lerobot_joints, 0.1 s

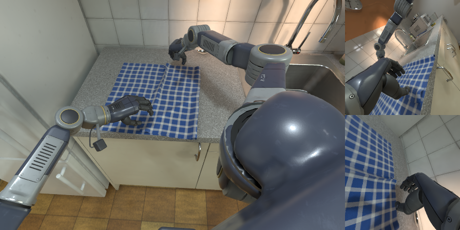R joints 61 84 -97 43 96 -35 -33, 638 -584 72, 14 -31 -94, 99 13 10, 41, tips 15 19 124, 21 75 125, 4 75 125, -12 76 121, -27 78 109. L joints -3 56 -62 62 105 -49 -69, 449 -238 81, -3 -53 -84, 17 83 -53, 39, tips 15 -20 124, 21 -74 125, 4 -74 125, -12 -74 122, -27 -76 109. Torso joints 627. Camera 90 -52 574, 47 -42 -77, -67 -75 0
{"right_j1.pos": 60.6, "right_j2.pos": 83.9, "right_j3.pos": -96.7, "right_j4.pos": 43.0, "right_j5.pos": 95.8, "right_j6.pos": -34.9, "right_j7.pos": -33.5, "right_grip.pos": 43, "right_thumb_x.pos": 15.5, "right_thumb_y.pos": 18.9, "right_thumb_z.pos": 123.9, "right_index_x.pos": 20.6, "right_index_y.pos": 74.6, "right_index_z.pos": 125.3, "right_middle_x.pos": 4.3, "right_middle_y.pos": 74.9, "right_middle_z.pos": 125.0, "right_ring_x.pos": -12.2, "right_ring_y.pos": 75.5, "right_ring_z.pos": 121.4, "right_little_x.pos": -27.5, "right_little_y.pos": 77.9, "right_little_z.pos": 109.4, "left_j1.pos": -2.9, "left_j2.pos": 55.8, "left_j3.pos": -62.0, "left_j4.pos": 61.6, "left_j5.pos": 104.8, "left_j6.pos": -49.3, "left_j7.pos": -68.6, "left_grip.pos": 41, "left_thumb_x.pos": 15.0, "left_thumb_y.pos": -19.9, "left_thumb_z.pos": 124.1, "left_index_x.pos": 21.1, "left_index_y.pos": -73.8, "left_index_z.pos": 125.0, "left_middle_x.pos": 4.0, "left_middle_y.pos": -73.8, "left_middle_z.pos": 125.0, "left_ring_x.pos": -12.4, "left_ring_y.pos": -74.1, "left_ring_z.pos": 121.5, "left_little_x.pos": -27.2, "left_little_y.pos": -76.2, "left_little_z.pos": 109.5, "t1.pos": 626.5}

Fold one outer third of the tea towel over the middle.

{"right_j1.pos": 63.2, "right_j2.pos": 82.0, "right_j3.pos": -92.8, "right_j4.pos": 41.5, "right_j5.pos": 99.5, "right_j6.pos": -37.7, "right_j7.pos": -45.5, "right_grip.pos": 36, "right_thumb_x.pos": 15.4, "right_thumb_y.pos": 21.7, "right_thumb_z.pos": 123.9, "right_index_x.pos": 20.6, "right_index_y.pos": 71.1, "right_index_z.pos": 125.3, "right_middle_x.pos": 4.3, "right_middle_y.pos": 72.1, "right_middle_z.pos": 125.0, "right_ring_x.pos": -12.2, "right_ring_y.pos": 71.5, "right_ring_z.pos": 121.4, "right_little_x.pos": -27.5, "right_little_y.pos": 73.8, "right_little_z.pos": 109.4, "left_j1.pos": -7.5, "left_j2.pos": 59.9, "left_j3.pos": -68.2, "left_j4.pos": 64.0, "left_j5.pos": 97.9, "left_j6.pos": -44.4, "left_j7.pos": -61.2, "left_grip.pos": 42, "left_thumb_x.pos": 15.2, "left_thumb_y.pos": -19.0, "left_thumb_z.pos": 124.1, "left_index_x.pos": 21.1, "left_index_y.pos": -74.5, "left_index_z.pos": 125.0, "left_middle_x.pos": 4.0, "left_middle_y.pos": -74.5, "left_middle_z.pos": 125.0, "left_ring_x.pos": -12.4, "left_ring_y.pos": -74.7, "left_ring_z.pos": 121.5, "left_little_x.pos": -27.0, "left_little_y.pos": -76.8, "left_little_z.pos": 109.4, "t1.pos": 626.2}
